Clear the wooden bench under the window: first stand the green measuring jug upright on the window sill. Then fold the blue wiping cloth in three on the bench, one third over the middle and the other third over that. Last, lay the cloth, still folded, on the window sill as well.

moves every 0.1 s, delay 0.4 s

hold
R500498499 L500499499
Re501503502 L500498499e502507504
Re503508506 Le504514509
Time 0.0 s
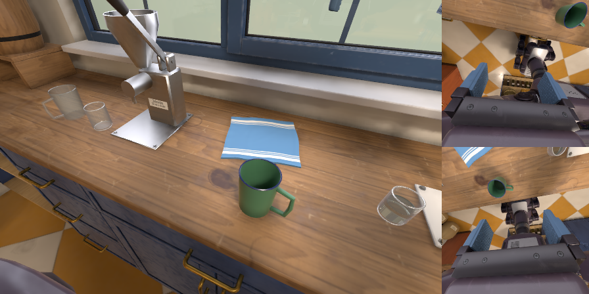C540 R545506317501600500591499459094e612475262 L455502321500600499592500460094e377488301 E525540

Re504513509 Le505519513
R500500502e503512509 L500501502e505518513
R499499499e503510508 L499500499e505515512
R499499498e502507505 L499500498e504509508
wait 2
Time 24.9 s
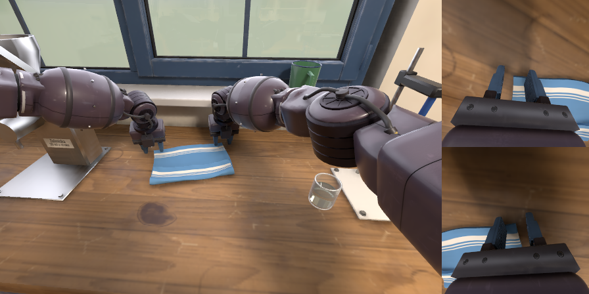C534 R500597403493595530598500521038e548535317 L443597391493595531598500521040e398520312 E504534

R500501500 L500501500
R500502500 L500502500
R500503500 L500504500
L500504500
R499503500500500500492 L501504500500500500491
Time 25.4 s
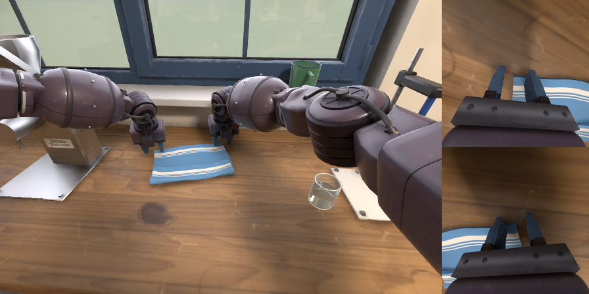C534 R500597403493595530598500521038e548535317 L443597391493595531598500521040e398520313 E504534

R498503500 L502504501
R497503500500500500485 L503504501499500500484
R496503500 L503503501
R496502500500500499479 L501503501500500501490
R498502501 L501503501500500501500
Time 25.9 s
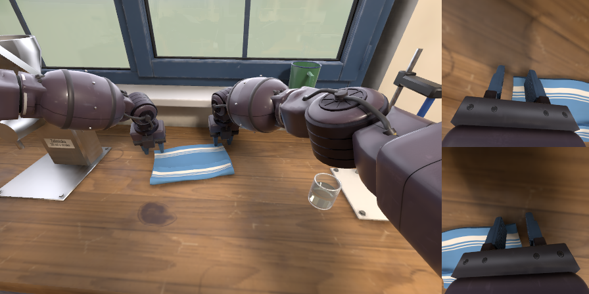C534 R500598403493595531598500521038e548535317 L443598391494595531598500521039e398521313 E504534

R499502501500500499492 L501503501500500501492
R498503501500500500492 L502503501
R498503500500500499495 L500503501500499501495
R497503500 L502503502
hold
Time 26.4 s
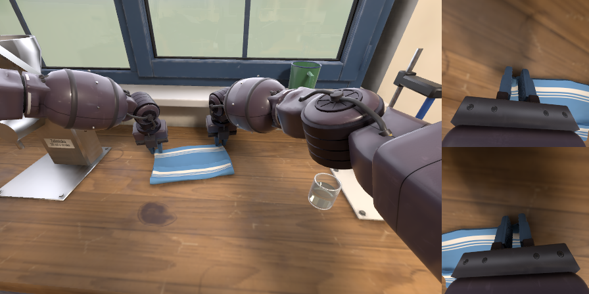C534 R498597403493595530598500521009e546535317 L445598391494595530598499521009e399521314 E504534

R499503501
hold
hold
R500492497504500501500 L501493497503501501500
R501482492507500502500 L502483492507501502500
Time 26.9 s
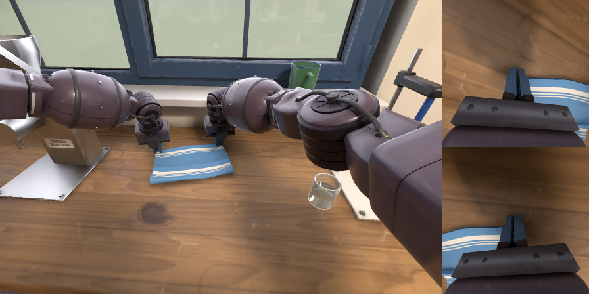C534 R497597403494595530598500521002e545536317 L446598391493595530598500522003e400521314 E504534

R504474486510499503500 L503475486510500502500
R504472480511499503500 L503473481512500502500
R504476478512500503500 L503477479512500502500
R505483474513500503500 L505482474513500503500
R507486468516500503500 L507486466515500503500
R508491462517500503500 L508491461517500503500
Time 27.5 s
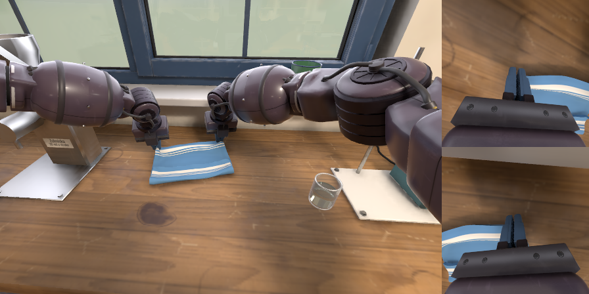C534 R497590399491591541598500522002e556526318 L447590387491591540598500521003e397516311 E504534

R508501462516500503500 L507501460517500503500
R507513468513500503500 L506513465514500503500
R504518478510500503500 L505518475510500502500e501511504
R502514487506500502540 L504515485506500501539
R501507494
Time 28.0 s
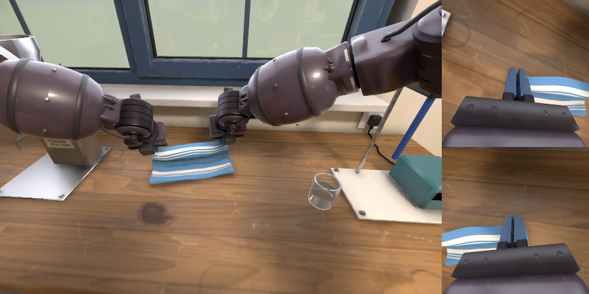C534 R501582383486576564598500522002e573506315 L451582371487576563598500521003e389510305 E504534

L500503498500500501500
R500501500
hold
hold
hold
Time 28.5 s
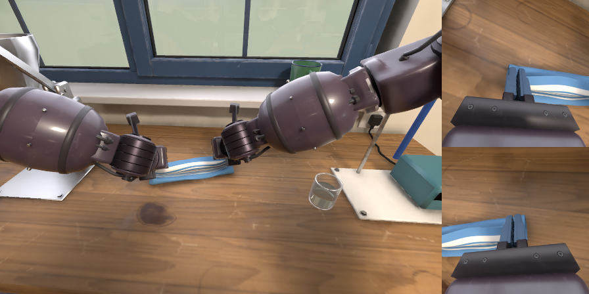C534 R503587374483567572597501522002e580509314 L453587361485567573598499521011e388514305 E504534

hold
R501498500499500500500 L498497500499500499500
R505491501494500501500 L495490500495500496500
R507485497489500503506 L494485496491500493506
R506487486485499505500 L496489487488501490500
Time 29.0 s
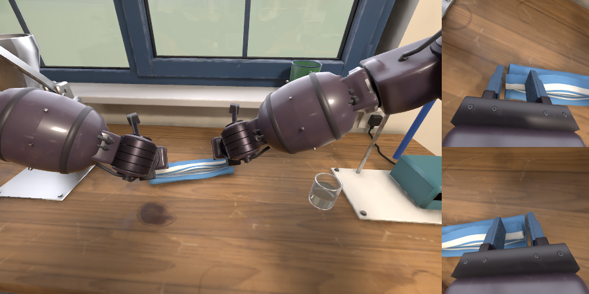C534 R503587374483567572598501522042e580510314 L453588361484567573598500521042e388514305 E504534

R504497477484499505508 L499497482486502489508
R502503478486499504500 L501503484488501491500
R501504483490499503500 L502503489492501494500
L501503493
L500500498499500499500
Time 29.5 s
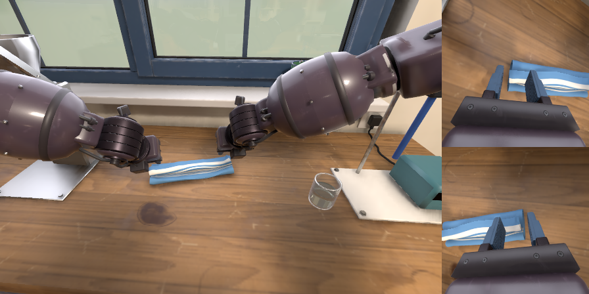C534 R505583371480577560597508522050e583504312 L451583358493577563597492521049e383510300 E504534

hold
R500501500
R500501501499500499497 L500501501499500500497
R500502503496500498500e491495501 L499502503496500501500
R499503508493499495500 L497503506492500502500
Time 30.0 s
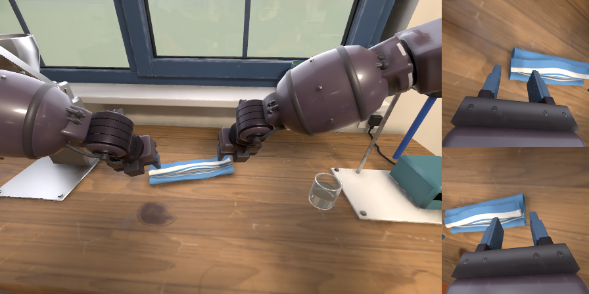C534 R506583365477583551597514522050e587502311 L451584353500583555597486521050e379509296 E504534

R498504513489499492496 L496504509488501503500
R497504515487499491492 L496505510485501503492
R497504515486499491500 L497505511484501504500
R498504513488499492500 L497504510485501503500
R498503509491499494500 L498503507489501502500e511497508
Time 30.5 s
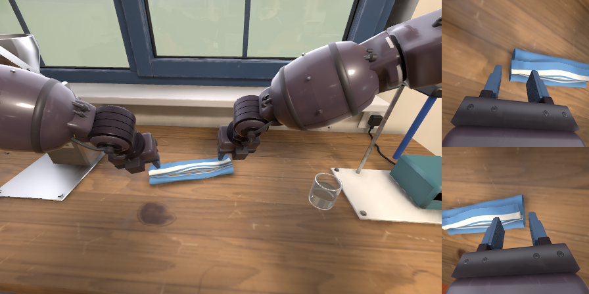C534 R506584367481587545597510521043e583500311 L451585355498587549597490522047e380509297 E504534

R499502505494499496500 L498501504494500501500
hold
hold
hold
hold
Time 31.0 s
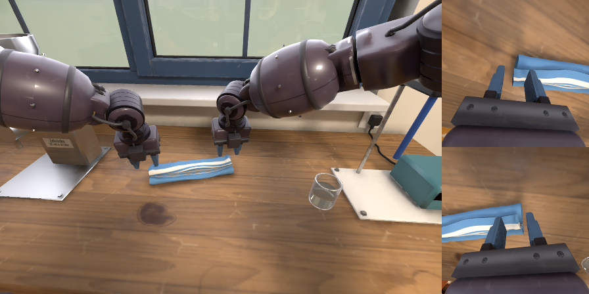C534 R504586373493596526598501522039e573505314 L449587360495596526598499521039e386508302 E504534

hold
hold
R499499500
hold
R499500500
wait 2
R500507500498501499500 L500508501497500500500
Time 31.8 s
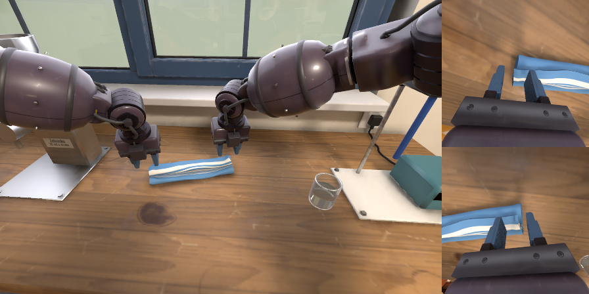C534 R504586373494597525598500522039e572506315 L449587360495596526598499522039e387507302 E504534

R500514501495501498500 L500516502494500500500
R500519502494500498500 L500520503493500499500
R501517502495500499500 L499517503494500499500
R500508500 L500509500
R500502500499500500500
R500500500
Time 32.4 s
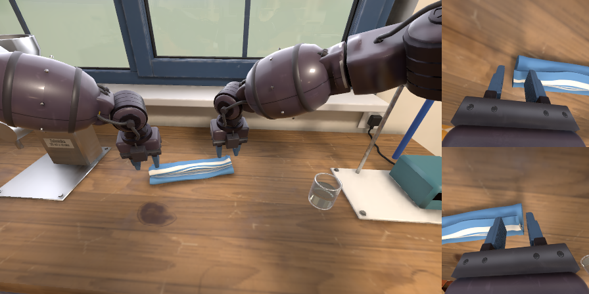C534 R504589374495597522598500521039e570509316 L449590360495597522598500522039e388509304 E504534

hold
hold
hold
hold
hold
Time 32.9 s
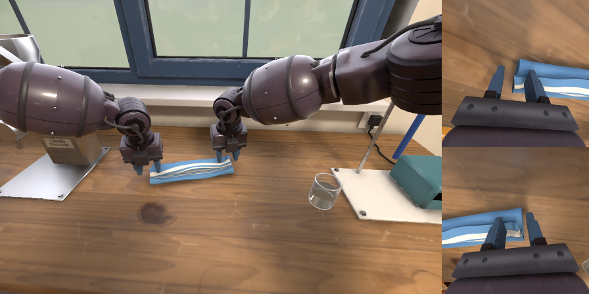C534 R504593374496598517598500521039e569513317 L449594361496598517598500522040e389512305 E504534

R501500501
hold
R500499500
hold
L499500501500500498500
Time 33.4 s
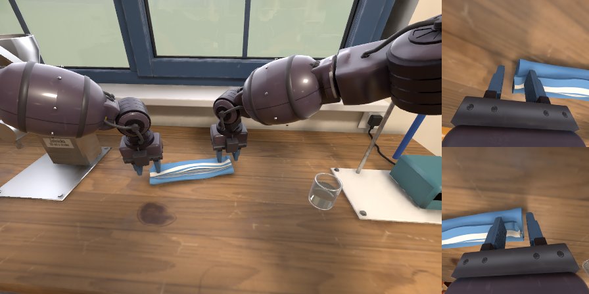C534 R504593374496598517598500521039e569513316 L449594361496598517598500522039e389512305 E504534

L499501501501500493500
R499500500500500500491 L500501500502500492491
R498500500 L501501500502501495500
R498500500500500500484 L503501500501501498484
R498500499 L503501501
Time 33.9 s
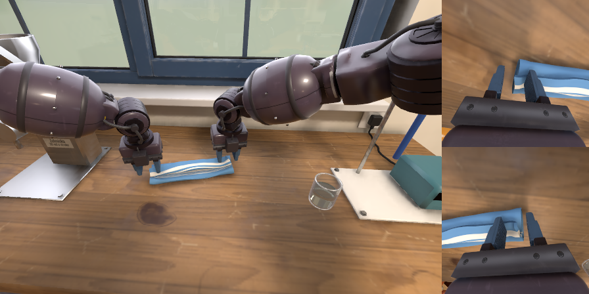C534 R504593374496598517598500521039e569513316 L449594361498599517598498522040e388512305 E504534

R497500499500500500492 L502500501499500500491
R497500499 L502500501
R498500500500500500494 L503500500500500500493
R497500500 L503500500
R497500500500500500495 L502500500
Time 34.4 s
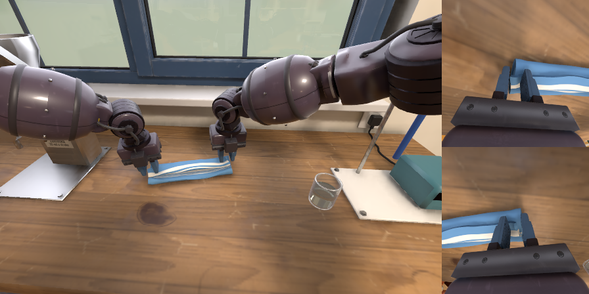C534 R503593374496598517598500521017e569513316 L450595361505598519597491521017e386513303 E504534

R497500499 L502500501
L502501501
hold
hold
L500500500
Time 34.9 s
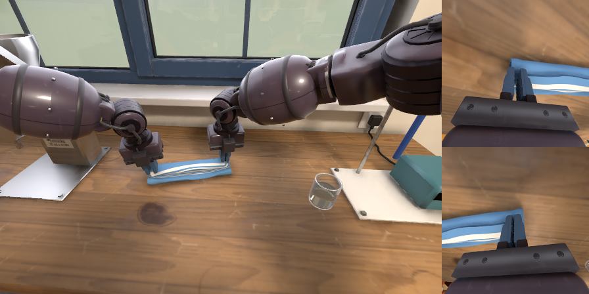C534 R502593374496598517598500521002e568513317 L451595361505598519597491521009e387513304 E504534

hold
hold
hold
R499501500
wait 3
R500497501503500501500 L500497500503499502500
R500493501507500501500 L500493501507499504500
R501487501512500502500e505479495 L500488501511499507500
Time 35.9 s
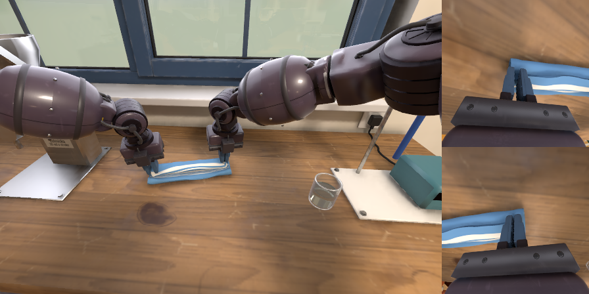C534 R501593373496598517598500521002e567513317 L451595361505598519597491521009e387513304 E504534

R500484501515500503500e506475494 L499484502514499508500
R499483503516500504500e505476493 L500483503515499508500
R499486504515500503500 L499485505515499507500
R499486508517500503500 L499485510517500505500
R499486508518500504500 L497485511518500504500
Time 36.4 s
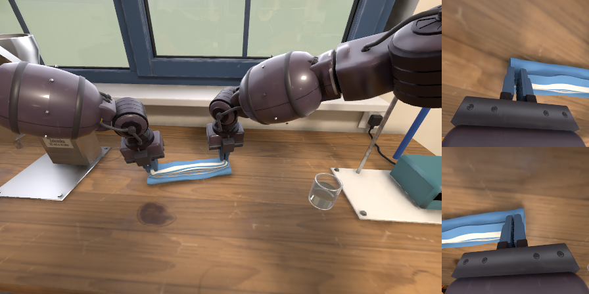C534 R501591374495596526598499521002e569509316 L451592362499596527598495521009e387511304 E504534

R498488508516500504500 L498486511516500503500
R498490507512500503500 L499488509512500503500
R498495504507500501500 L499493505507500502500
hold
L500500500501500500500
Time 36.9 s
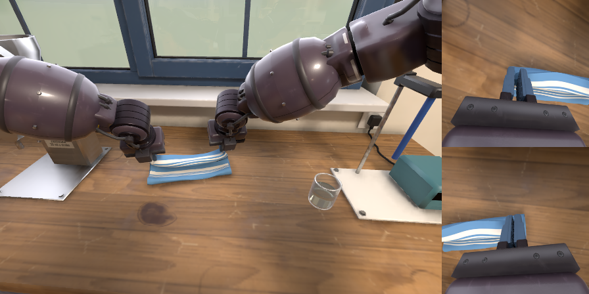C534 R501583377488584553598500522002e570499313 L450584366488584553598500522009e388508303 E504534

hold
R500500500
hold
R501500499501500500500 L499500499
R502501497504500501500 L499501497503500501500e500498500
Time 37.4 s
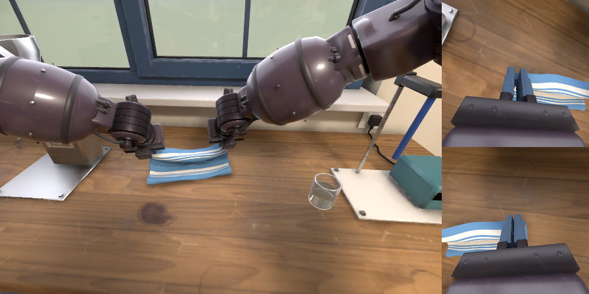C534 R500580379486577563598500522002e571498313 L450581368486576563598500522009e387508303 E504534

R503502494507500501500e506500500 L499502494506500501500
R504503491509500502500e508503500 L500503491509500502500
R504504489511500502500 L500504488511500502500
R505507487512500503500 L501506486512500502500
R505510487510500502500 L501509487510500502500
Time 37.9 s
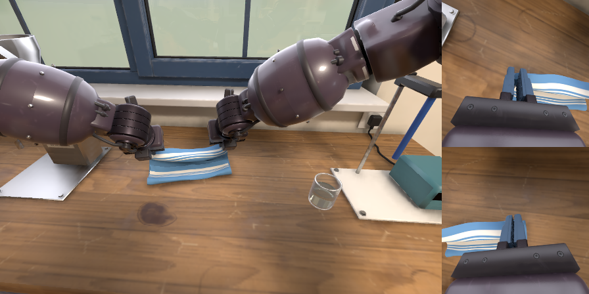C534 R501580378486574565598500522002e572498312 L450581367485575565598500522009e387508303 E504534

R502507493506501501500 L501507493506500501500
R500502497
R500499499501500500500 L500499499
hold
hold
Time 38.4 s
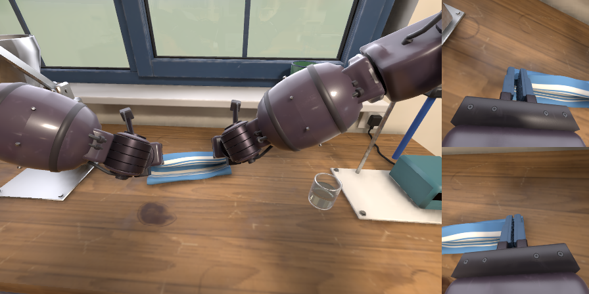C534 R503584372483561577598500522002e577503313 L450584361483561577598500522009e386512303 E504534

hold
hold
hold
R499500500
hold
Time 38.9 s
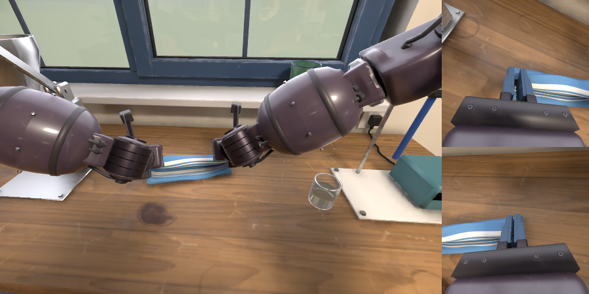C534 R503584371483560578598500521002e578504313 L450584361483561578598500522009e387512303 E504534

hold
hold
hold
R502502494498500500500 L501502494499500500500
R504504488497500500500 L501504488497500500500
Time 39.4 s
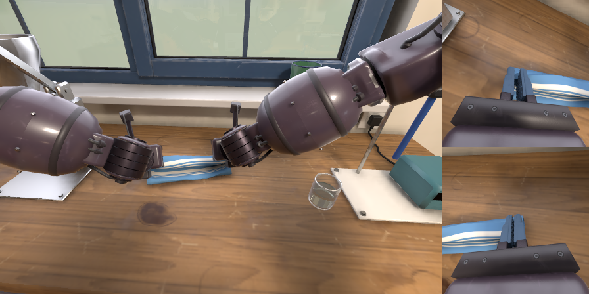C534 R503584371483560578598500521002e578504313 L450584361483561578598500522009e387512304 E504534

R506505485496500499500 L501504486497500500500
R505504487496500499500 L501503488497500500500
R503503492 L501503493
hold
hold
L499500500
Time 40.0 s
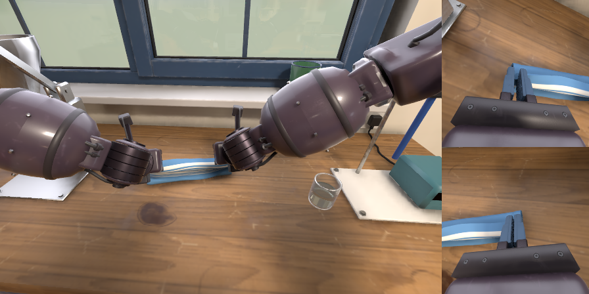C534 R505585367483564575598500521002e579503313 L451585356483563576598500521009e386513303 E504534

hold
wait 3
R499499505497500499500 L500499504496500499500
R497497510493500498500 L499497509492500498500
R495494516488500497500e481481498 L498494515488500497500
R494494519484500497500e477481498 L498494517484500497500
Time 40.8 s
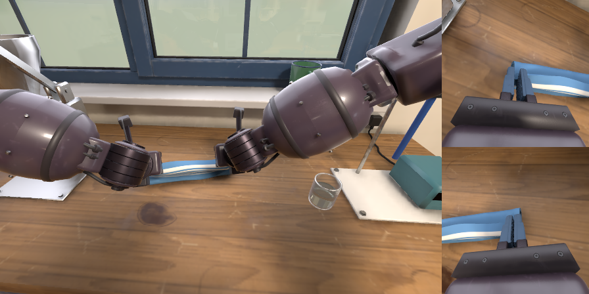C534 R505586366483564575598500522002e580503313 L451586355483564575598501521009e386513303 E504534

R493495520482500497500e483495501 L498498518482500496500
R495500518481500497500e490509504 L499502516481500496500
R497507513480500496500e491518507 L499507512481500496500
R497509510481499496500e490520507 L500510508481500496500
R497512505482499497500 L499513504483500496500
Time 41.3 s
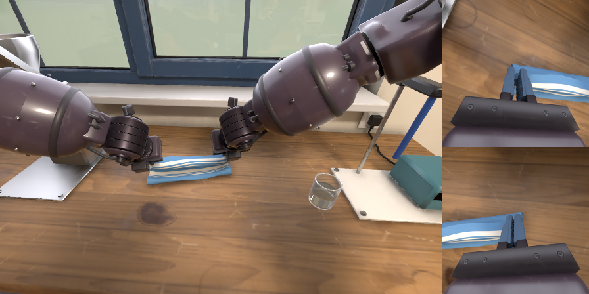C534 R503583372487578562598500521002e573497312 L450584361486578561598500522009e386509302 E504534

R499512503484500497500 L501514503484500496500
R500516500485500497500 L501516500485500497500
R500516499486500497522 L500516498486500497515
R500512498491500498500 L500511498491500498500
hold
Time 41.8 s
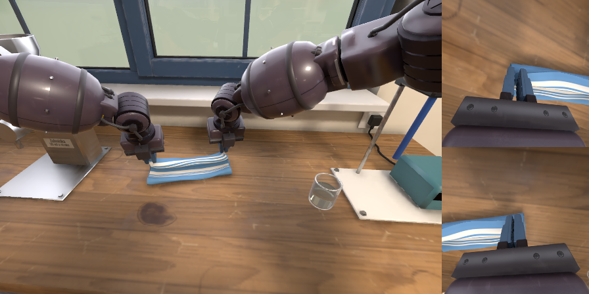C534 R501587378493594532598500522002e568505315 L449589366493594533598499522009e389508304 E504534

hold
hold
hold
R500500501499500500505 L500501500499500500505
R501496500496500500500 L499497499496500500500
